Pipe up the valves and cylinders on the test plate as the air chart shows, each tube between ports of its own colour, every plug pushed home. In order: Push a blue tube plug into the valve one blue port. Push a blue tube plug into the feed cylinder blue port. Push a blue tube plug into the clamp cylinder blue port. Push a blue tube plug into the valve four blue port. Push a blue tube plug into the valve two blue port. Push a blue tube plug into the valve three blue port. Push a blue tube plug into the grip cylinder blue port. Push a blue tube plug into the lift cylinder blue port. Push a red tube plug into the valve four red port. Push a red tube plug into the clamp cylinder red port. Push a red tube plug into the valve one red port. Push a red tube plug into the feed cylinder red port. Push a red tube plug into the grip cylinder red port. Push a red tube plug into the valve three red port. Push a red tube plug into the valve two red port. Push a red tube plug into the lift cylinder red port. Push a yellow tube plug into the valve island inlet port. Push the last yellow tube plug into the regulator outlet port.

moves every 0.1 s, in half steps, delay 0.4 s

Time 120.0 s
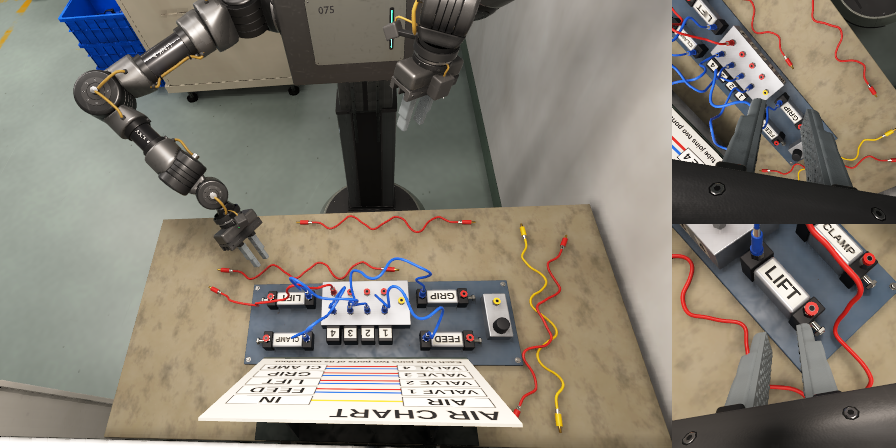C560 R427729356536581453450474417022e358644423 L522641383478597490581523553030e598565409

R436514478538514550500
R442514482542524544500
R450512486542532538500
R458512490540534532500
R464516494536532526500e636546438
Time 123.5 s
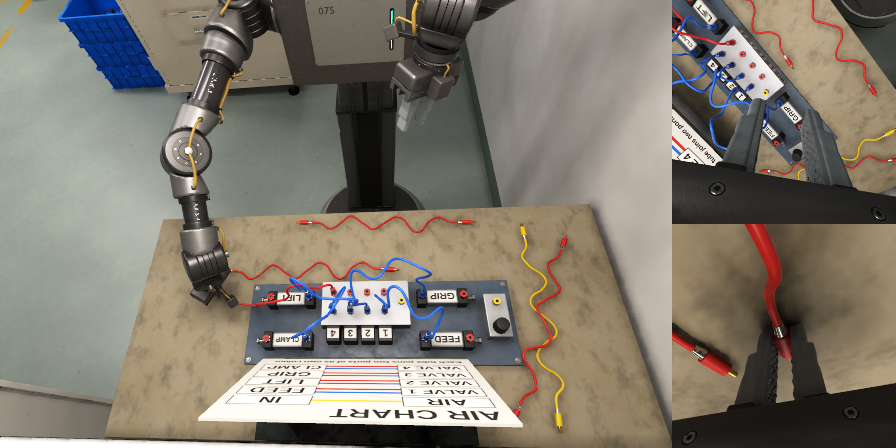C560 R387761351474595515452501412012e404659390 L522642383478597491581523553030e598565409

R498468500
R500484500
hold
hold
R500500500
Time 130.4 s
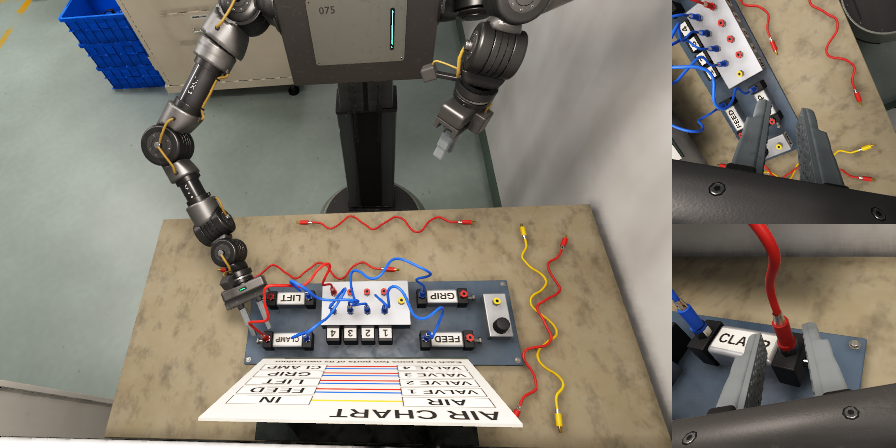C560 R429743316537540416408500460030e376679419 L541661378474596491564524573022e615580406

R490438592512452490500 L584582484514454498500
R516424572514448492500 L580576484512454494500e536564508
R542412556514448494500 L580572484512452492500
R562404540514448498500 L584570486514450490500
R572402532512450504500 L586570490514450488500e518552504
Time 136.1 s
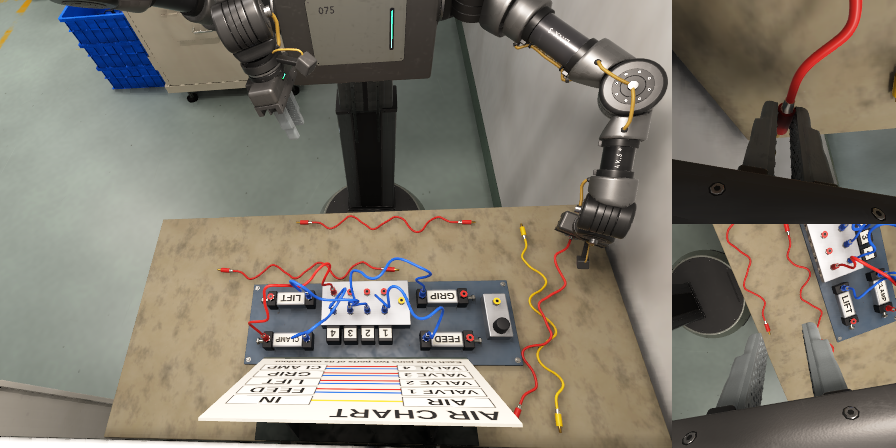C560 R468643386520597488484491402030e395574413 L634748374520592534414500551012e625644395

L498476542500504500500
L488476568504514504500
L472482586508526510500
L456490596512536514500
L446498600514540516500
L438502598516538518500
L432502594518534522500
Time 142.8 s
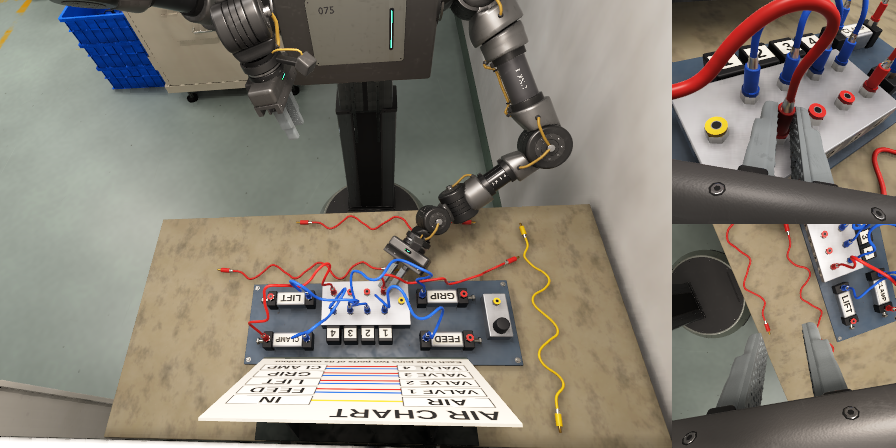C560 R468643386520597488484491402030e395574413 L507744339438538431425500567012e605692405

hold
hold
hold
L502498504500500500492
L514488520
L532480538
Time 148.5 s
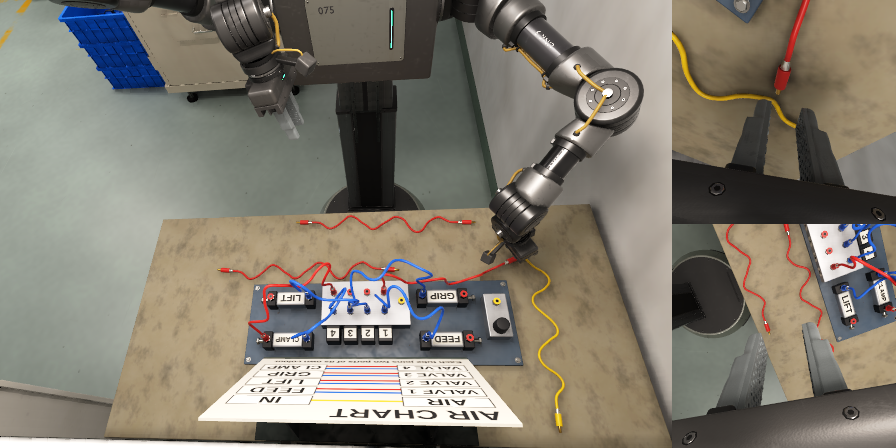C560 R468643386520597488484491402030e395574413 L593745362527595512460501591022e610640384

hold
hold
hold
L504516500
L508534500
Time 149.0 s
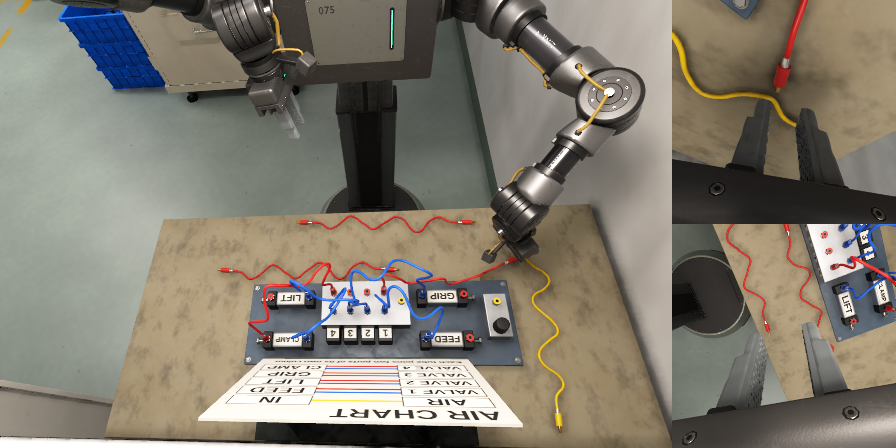C560 R468643386520597488484491402030e395574413 L593745363527596512460501591022e610640385

L510550500502500500500
L510556498
L508552500
L506542502
L504530502
L504520502
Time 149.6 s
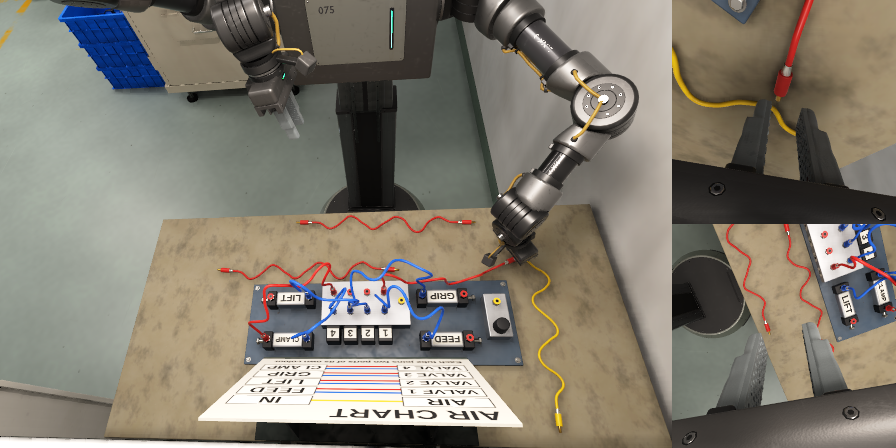C560 R468643386520597488484491402030e395574413 L595751363527595512459500591022e609645385

hold
hold
hold
L500500500500502500478
hold
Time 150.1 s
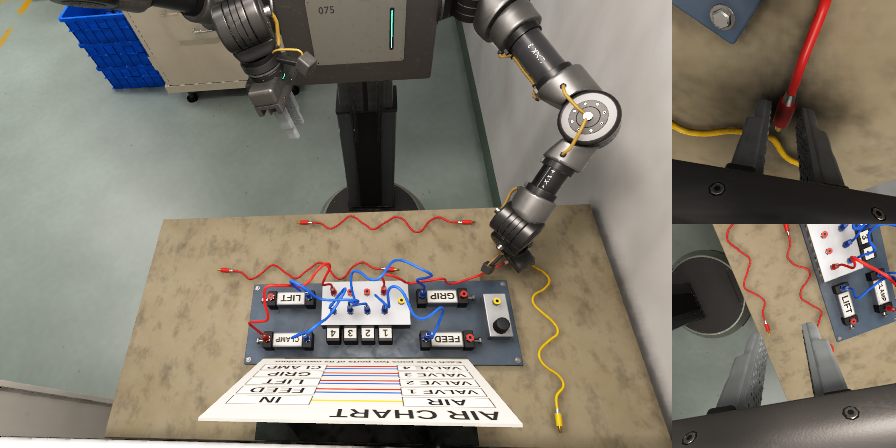C560 R468643386520597488484491402030e395574413 L597761363527595513459500591022e607652385

hold
hold
L498492500
L498478500
L498462500
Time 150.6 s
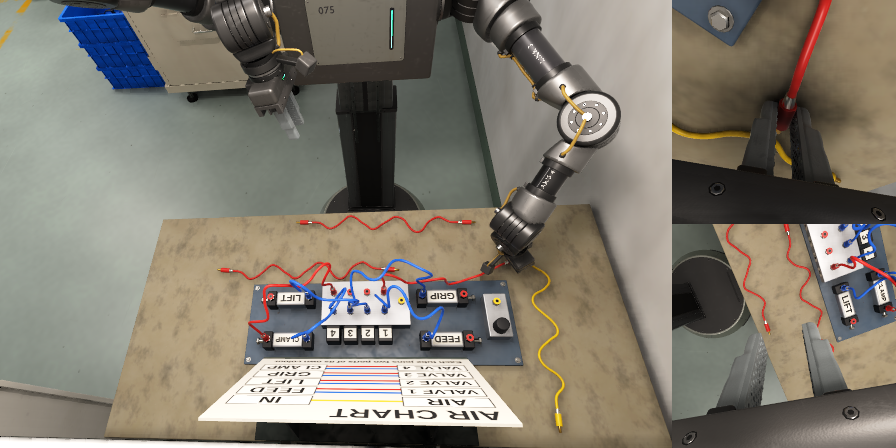C560 R468643386520597488484491402030e395574413 L597761363527595512460500592012e607652385

L498452500
L500450500
L500456500
L500472500
L500488500
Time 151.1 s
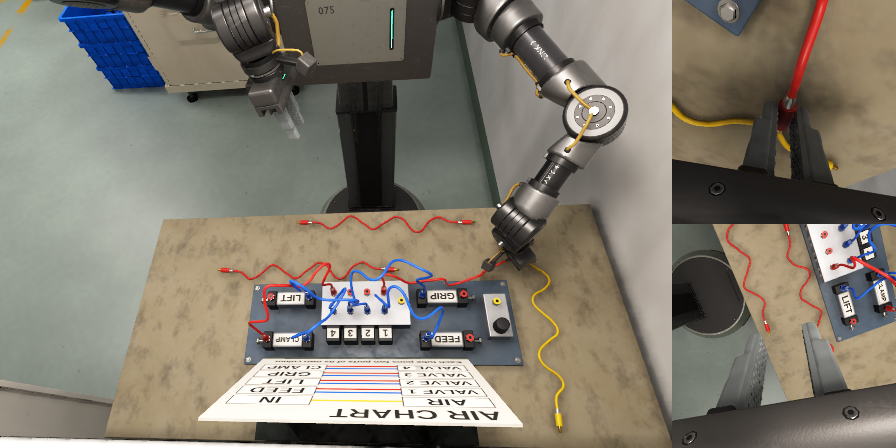C560 R468643386520597488484491402030e395574413 L596756363527595512460500592012e608649385

hold
hold
hold
hold
hold
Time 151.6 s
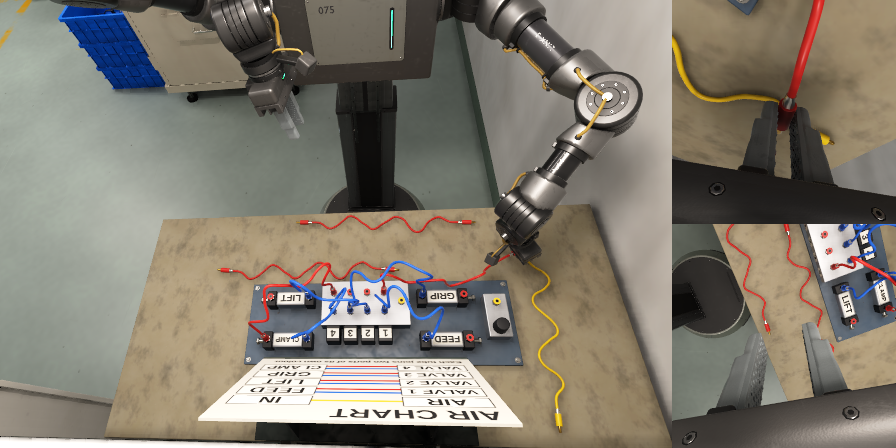C560 R468643386520597488484491402030e395574413 L596748363527595512460500592012e611643385

hold
L496480500498498502500
L494458498496498506500
L486448488488496520500
L476450480480490536500
L458458470472486546500
L444466462468484548500
L428478458466482548500
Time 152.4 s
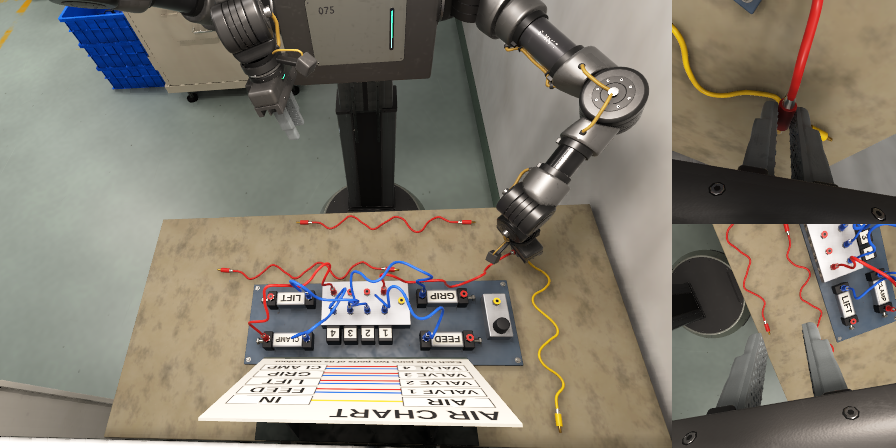C560 R468643386520597488484491402030e395574413 L596744362526596511459501591012e613640386

L416488458464480546500e542526542
L412498458464476544500e532538536
L420502460464474544500e526548534
L434502458462470542500
L452496454460466540500
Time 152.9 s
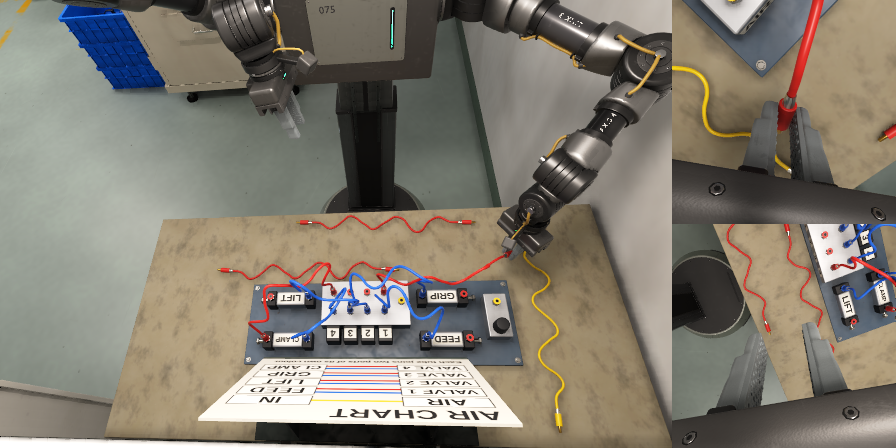C560 R469642386520597488484491402030e395574413 L584734354489598487447505585012e631637399

L472494452460462536500
L488494456462462534500
L498490462462458532500
L504486468462456526500
L500492464468458520500
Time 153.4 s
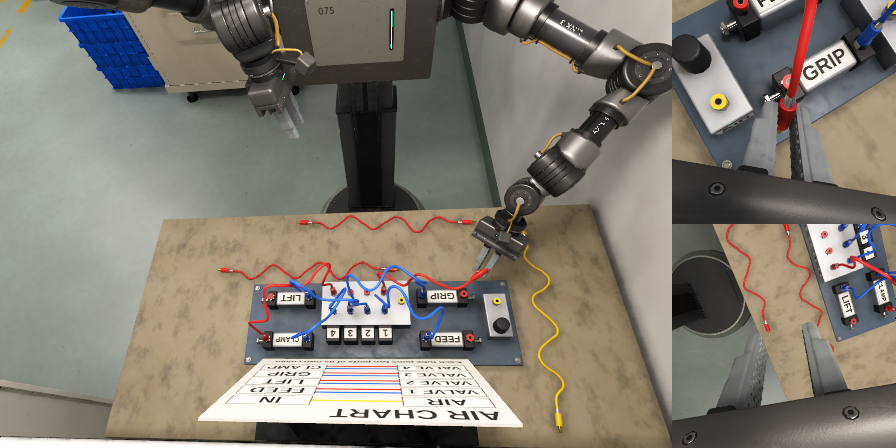C560 R468643386520597488484491402030e395574413 L565733342463578450425507566012e637649408

L494502448474464516500
L484514428484478508500
L480524414e440526454
L478530416e442512452
L482530430
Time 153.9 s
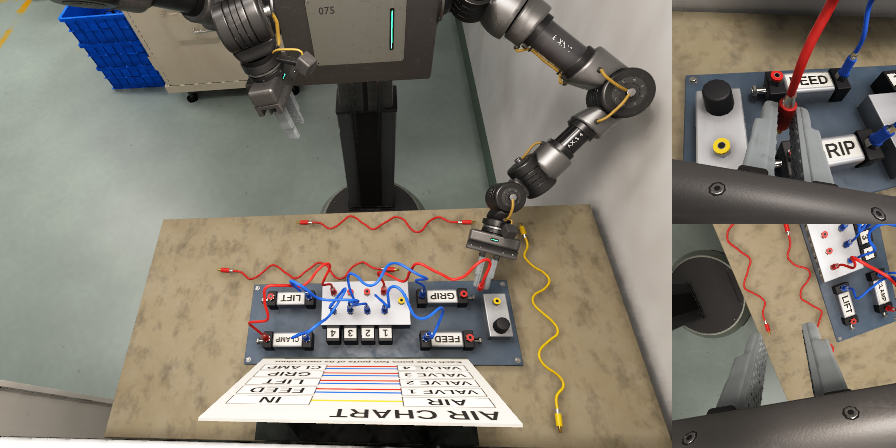C560 R468643386520597488484491402030e395574413 L563730332472548417405502532012e636667414

L486528454
L490524472
L494516488
hold
hold
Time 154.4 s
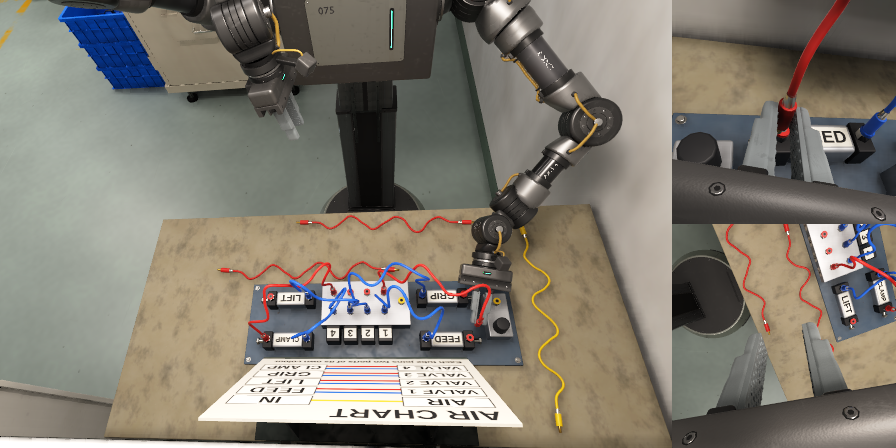C560 R468643386520597488484491402030e395574413 L559736311479540411403500523012e621675404

hold
L494506504
L488512506
L488516502
L494516498
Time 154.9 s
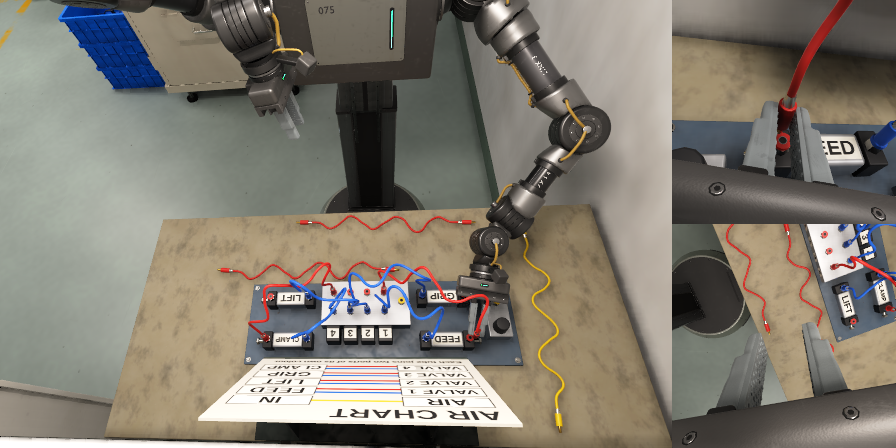C560 R468643386520597488484491402030e395574413 L558739307479541411403500523012e617677402

L500516498
L500516500
L500522500
L498528500
L498526498
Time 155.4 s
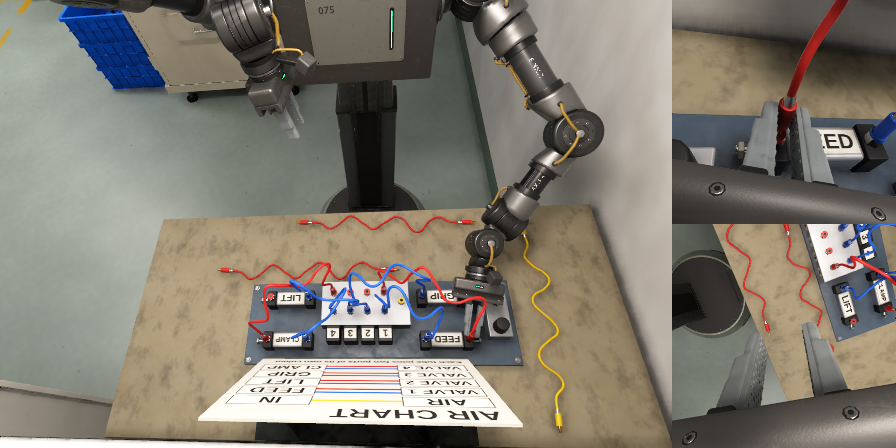C560 R468643386520597488484491402030e395574413 L556742307479540411403500523012e615679401

L498526498
hold
L498516498
L498510498
L496504500
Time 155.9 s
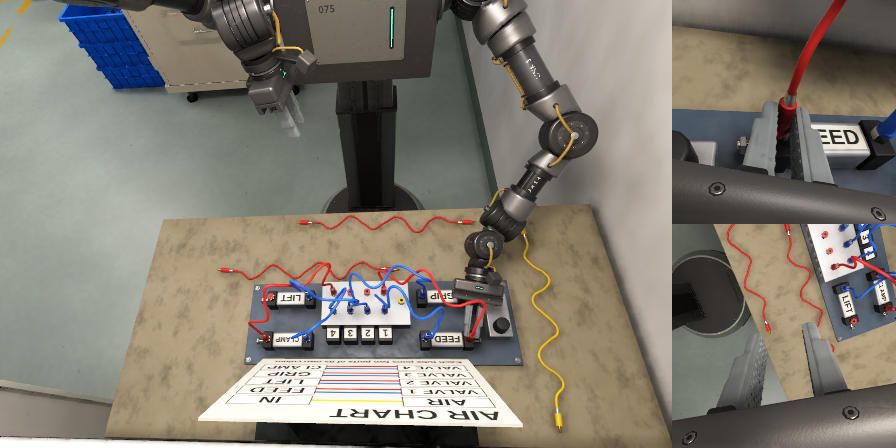C560 R468642387520597488484491402030e395574413 L556745308479539410403500523012e613681402

L496500500
L496498500
L496496500
hold
hold
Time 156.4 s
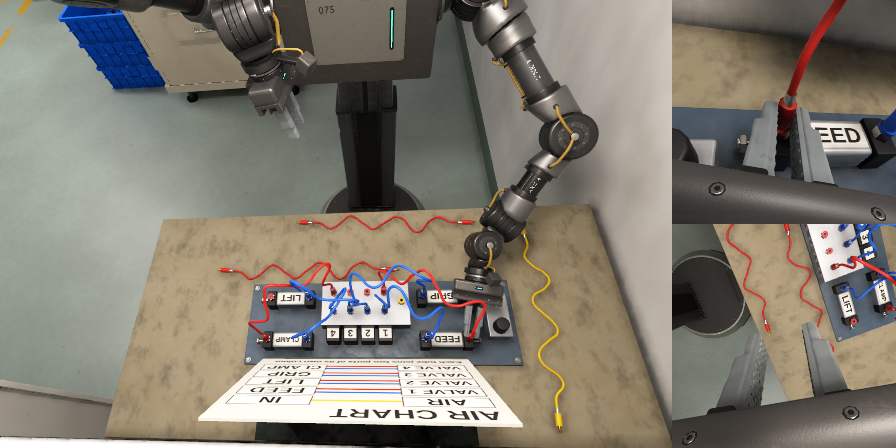C560 R468643386520597488484491402030e395574413 L556745308479540411403501523012e613681402

L496500500
L496504500500502502518
hold
hold
hold
L502498504500500500492
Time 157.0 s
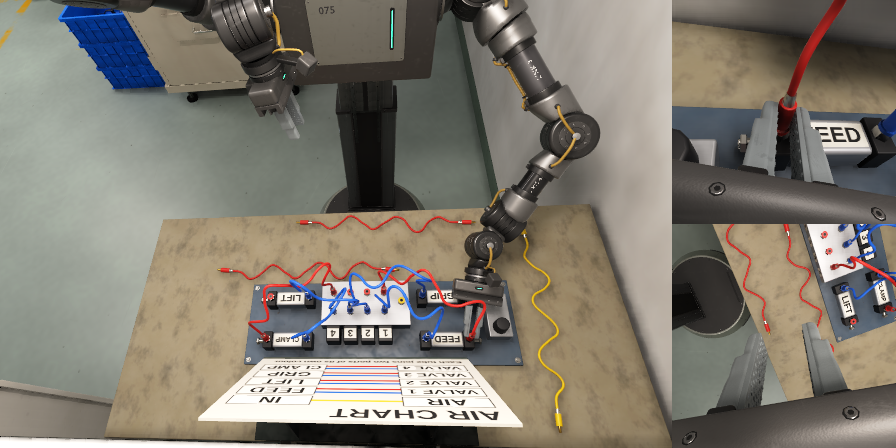C560 R468643386520597488484491402030e395574413 L556745308479541411403501523012e614681402

L508492522
L512486546
L520484570
L528484588
L530480602e558488546
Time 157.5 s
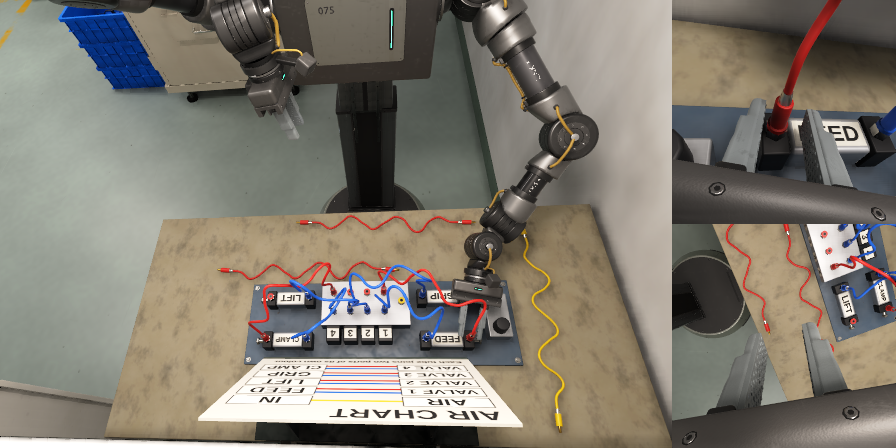C560 R468643386520597488484491402030e395574413 L556746308478541411403500524030e614681402

L524476608e554488548
L514478612502506498500e552488550
L498484604506514498500e546484544
L472494582514530494500e538464520
L446504556522544490500
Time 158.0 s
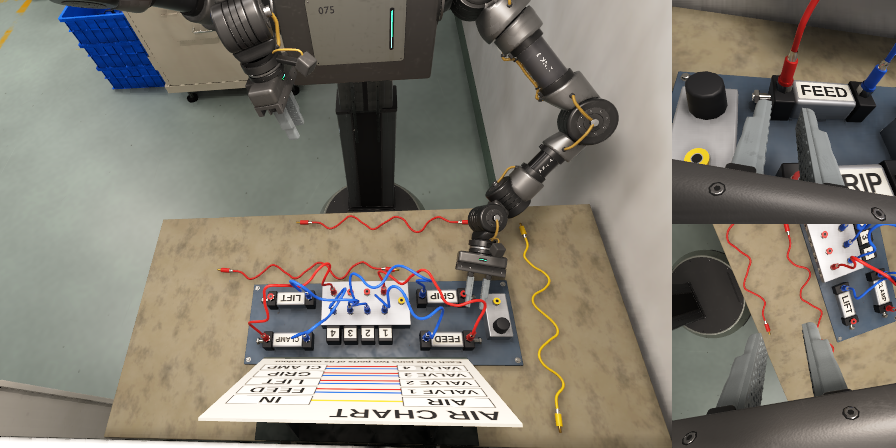C560 R468643386520597488484491402030e395574413 L561741327479541411403500523022e627678411

L438504540528550486500
L440500536532550482500
L450494538532548476500
L464488542532546472500
L482486548532544466500
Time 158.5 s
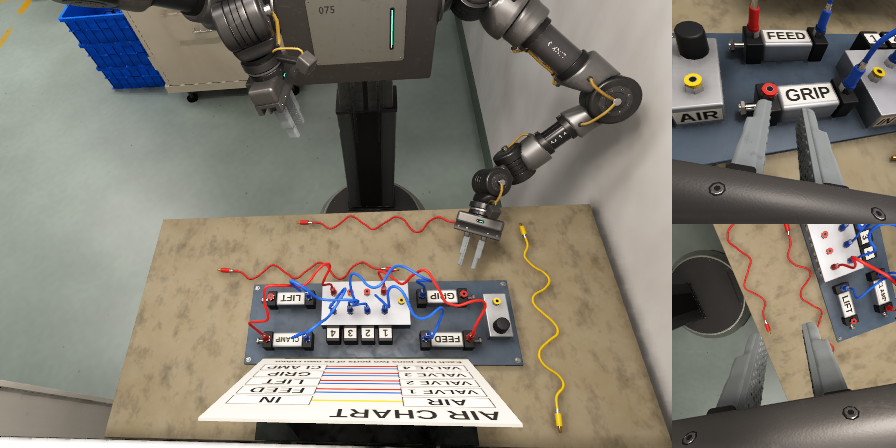C560 R468642387520597488484491402030e395574413 L557738351464550421409501542022e637671418

L500490550530540462500e462422436
L510494552528540456500
L520496552524538454500
L530498554522534452500
L538498554520532450500
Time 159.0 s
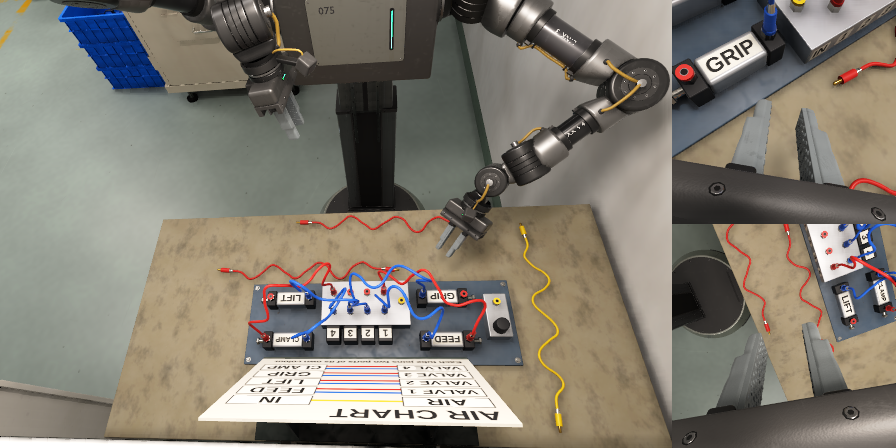C560 R468643386520597488484491402030e395574413 L546736362452577457435502576022e635653406

L544498552518530448500
L546498552518526446500
Re500500500 L546498550516524442500e380468440
L542498544514522442500e368476446
L536500540514518446500
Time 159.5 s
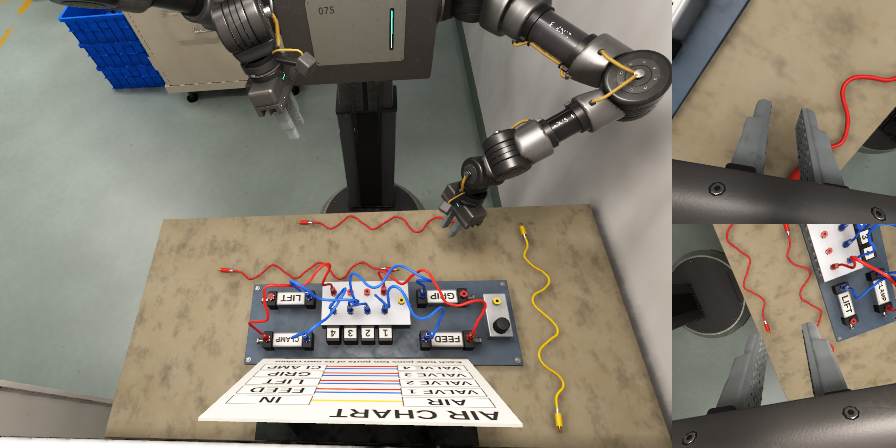C560 R468643386520597488484491402030e395574413 L552736376479597488465504593022e620638391

L532508536512514450500e370506464
L522528530506510466500e396516480
L512546522502504484500e442538492
L508548514e478540498
L506536506
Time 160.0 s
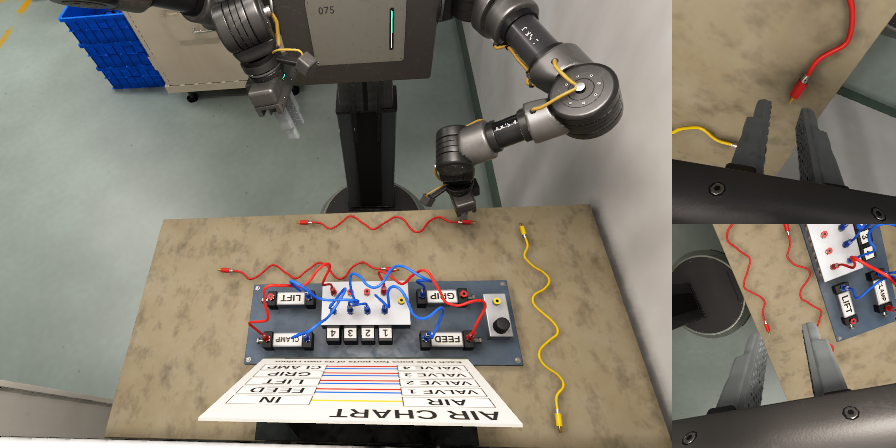C560 R468643386520597488484491402030e395574413 L563735389525597502487502599022e592632377

L502518500
hold
hold
hold
L506514502500506500500
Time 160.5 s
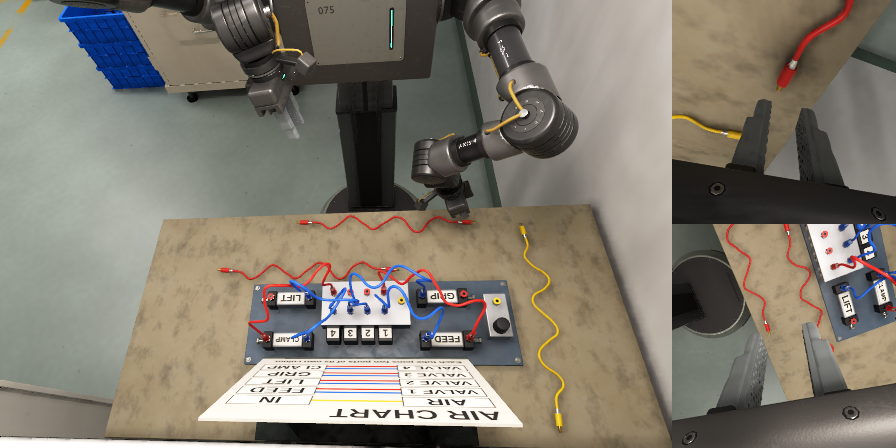C560 R468643386520597488484491402030e395574413 L567745394541591503491500600022e577639374

L514532502500512500500
L518546502500518500500
L516550502500520502500
L514550504500516502500
L510542504500512500500e512544510
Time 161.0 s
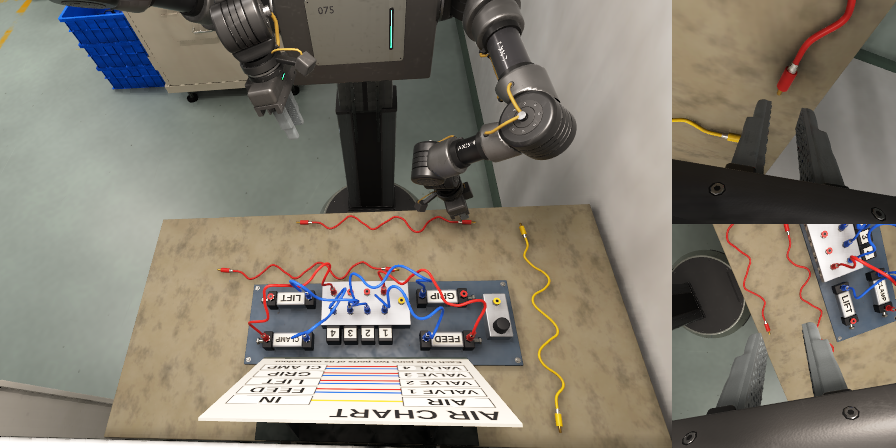C560 R468643386520597488484491402030e395574413 L567747394541591503493500600022e577641374

L506532502e514540510
L504520500e514526508
L502510498e508512504
L500504500e504506502
hold
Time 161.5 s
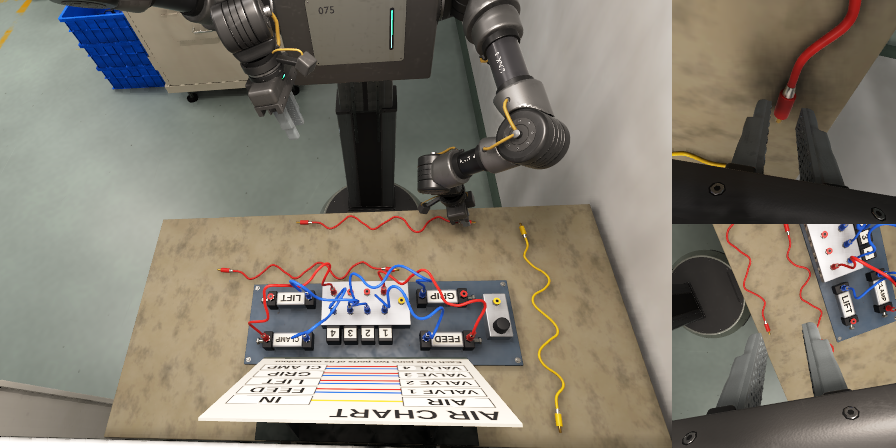C560 R468643386520597488484491402030e395574413 L571759395540591497508500600022e579652376

hold
L500500500500500500478
hold
hold
hold
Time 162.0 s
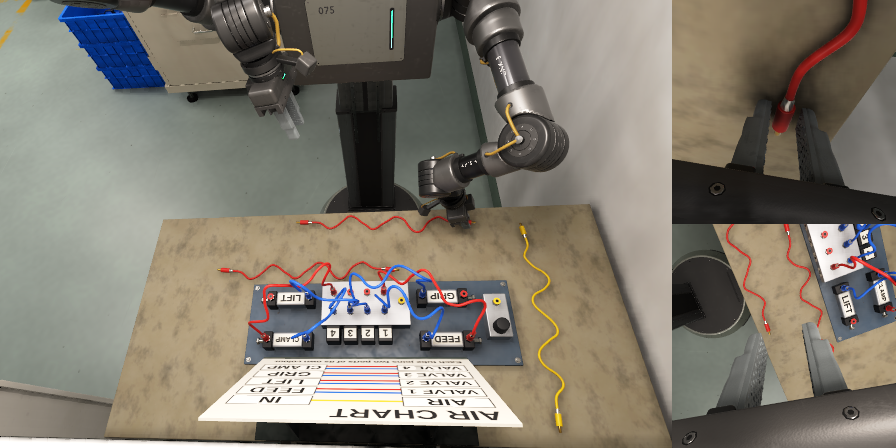C560 R468643386520597488484491402030e395574413 L571762395540591497508500600022e581656377

L500498502
L498486502
L498470500
L498456498
L498450500500500500500
L500452502
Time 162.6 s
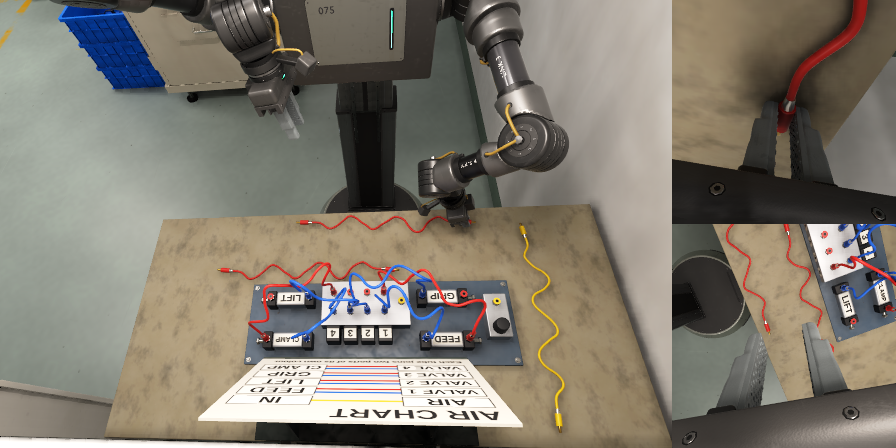C560 R468643386520597488484491402030e395574413 L571762395541591497508500600012e581656377

L502460500
L502476500
hold
hold
hold
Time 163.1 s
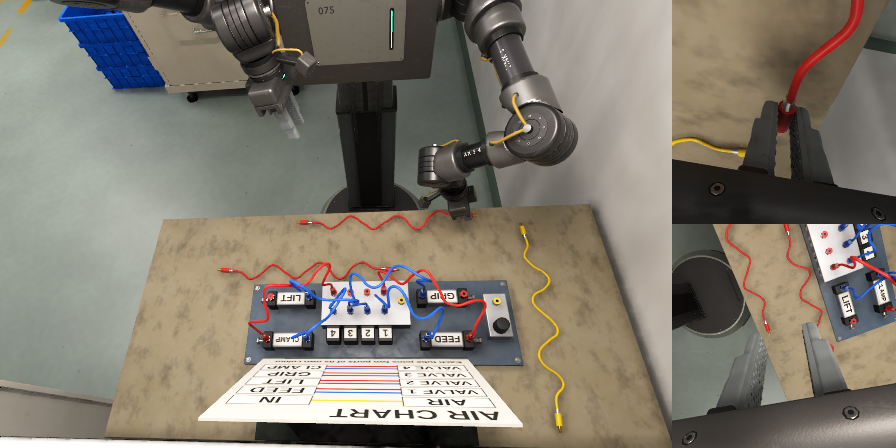C560 R468643386520597488484491402030e395574413 L571751395540592496509500600012e582647376

hold
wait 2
L500478498500500502500
L498458494500498506500
L492454488502488518500
L486464482504478534500
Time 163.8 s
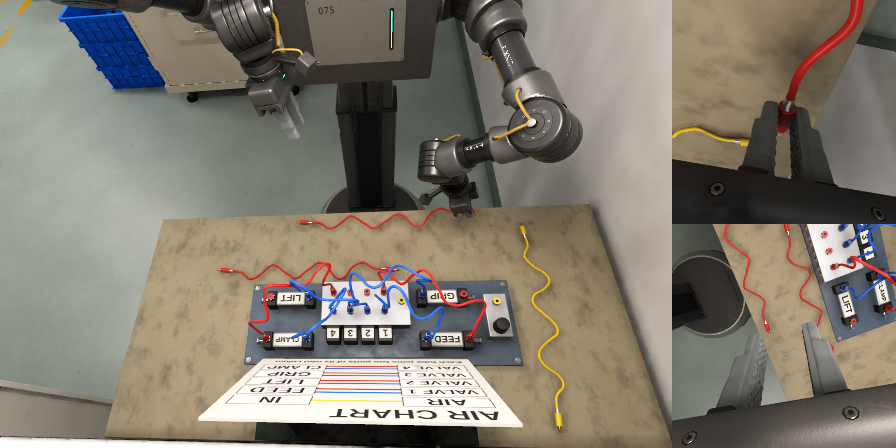C560 R468643386520597488484491402030e395574413 L571748395540591497508500600012e582645375

L480474474502470546500e630456542
L474480466498468550500e630474554
L466486458494466550500
L458492450488464550500
L454500448484466548500
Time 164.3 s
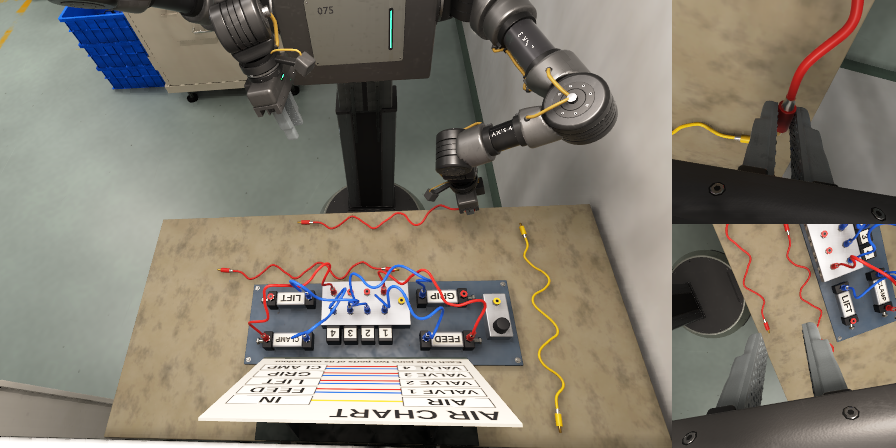C560 R468643386520597488484491402030e395574413 L569739392524597501498499600012e595636378

L456504446480464546500
L462504444478464542500
L466504440474462542500
L474504436472460540500
L482500436470458538500e536552548
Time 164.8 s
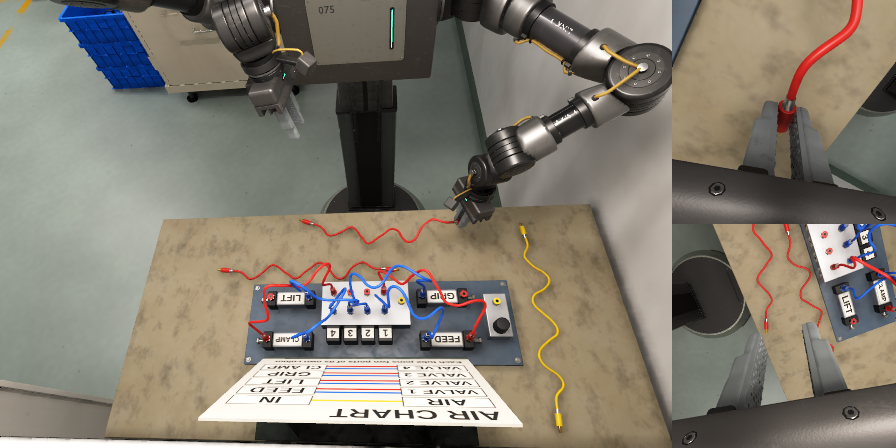C560 R468643386520597488484491402030e395574413 L559737380481598493467501594012e622636392

L492494436470458534500
L502492438470458532500
L512488440468456530500
L522486446468454528500
L530486454468452524500
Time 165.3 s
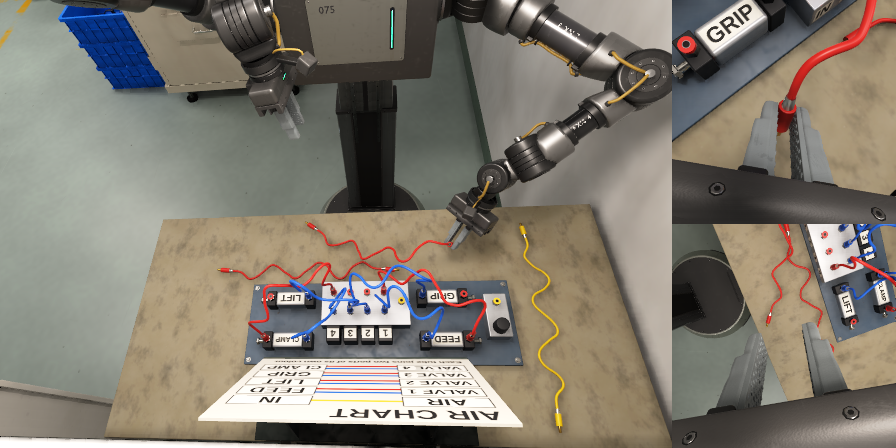C560 R468643386520597488484491402030e395574413 L552737363457581460435504576012e635648405

L536488462468452522500
L532494464470456516500
L524504462474464512500
L508520456484478506500
L494532454e462528476
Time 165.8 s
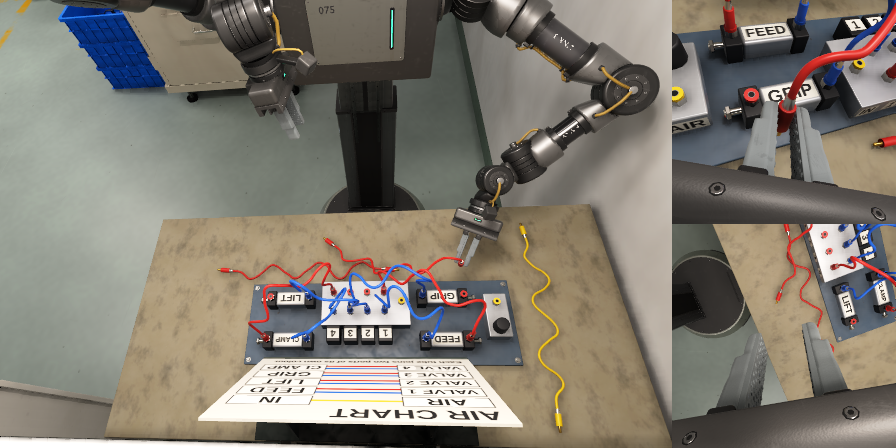C560 R468643386520597488484491402030e395574413 L556733349464555424410502543012e638663415

L490532462
L492526474
L496514488
hold
hold
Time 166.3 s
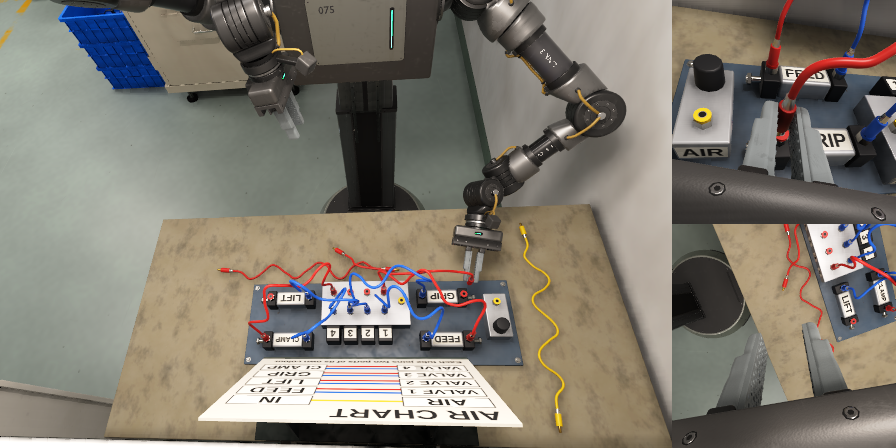C560 R468643386520597488484491402030e395574413 L559737338478540411403500524012e630678415

hold
hold
hold
L494504502
L490508502
